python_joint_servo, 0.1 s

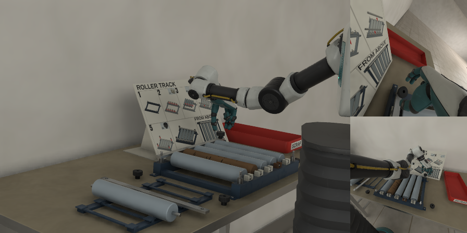R joints 44 31 44 -14 -103 104, 436 -610 111, 0 0 -100, -64 -77 0, 50, tips 15 15 125, 24 79 126, 6 79 125, -10 40 66, -21 39 60. Torso joints 430. Base. Camera 189 1366 532, 21 -96 -19, -97 -22 5
arm.servo_j([0.770, 0.533, 0.776, -0.251, -1.799, 1.807])
arm.gripper.move(0.050)
arm.move_thumb(0.015, 0.015, 0.125)
arm.move_index(0.024, 0.079, 0.126)
arm.move_middle(0.006, 0.079, 0.125)
arm.move_ring(-0.010, 0.040, 0.066)
arm.move_little(-0.021, 0.039, 0.060)
torso.move(0.430)
base.move(0.000, 0.000, 0.000)

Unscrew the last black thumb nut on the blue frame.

arm.servo_j([0.768, 0.523, 0.733, -0.253, -1.755, 1.827])
